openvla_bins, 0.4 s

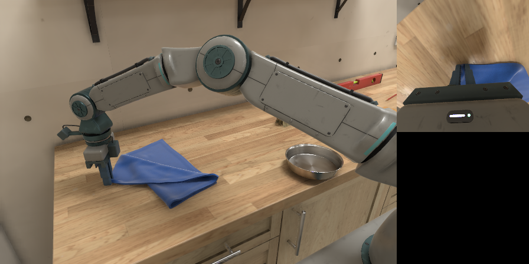R -251 131 728, 4 90 44, -3 -44 90, 10. Camera 442, -5 -90 -44

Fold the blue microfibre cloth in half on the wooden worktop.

128 127 130 128 128 128 23
